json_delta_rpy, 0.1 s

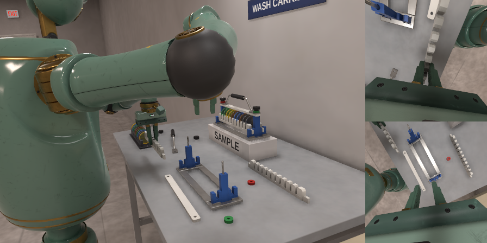R 378 -237 283, 13 27 -95, 90 -43 0, 30. L 365 121 108, 0 0 -100, -99 15 0, 12. Base. Camera -13 -845 434, 46 86 -24, 87 -48 -8

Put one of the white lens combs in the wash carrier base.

{"left": {"position": {"x": 5.1, "y": -25.4, "z": 7.0}, "grip": 0.07}}
